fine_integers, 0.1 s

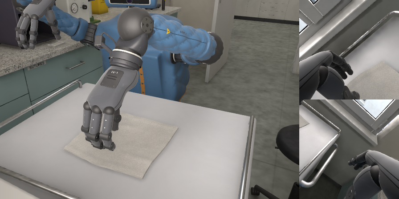R 557 -99 1065, 0 0 -100, 100 0 0, 96, tips 17 -13 122, 29 106 124, 6 107 125, -18 107 121. L 781 297 978, -4 0 -100, -100 -2 4, 41, tips 17 -18 124, 26 -75 125, 6 -76 124, -15 -76 121. Camera 1128 570 1282, -79 -40 -46, -46 89 2
55665,-9941,106486,-22207,-22211,23,9600,1683,-1268,12194,2906,10594,12350,560,10698,12462,-1797,10677,12109,78057,29696,97808,22205,-21822,-463,4083,1705,-1818,12386,2611,-7532,12499,560,-7570,12450,-1521,-7631,12115

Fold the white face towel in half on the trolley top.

55675,-10014,106483,-22214,-22208,24,9600,1682,-1267,12195,2905,10593,12350,560,10697,12462,-1797,10676,12109,78847,29497,97768,22275,-21863,-372,4106,1711,-1784,12390,2578,-7553,12500,560,-7556,12519,-1558,-7637,12111
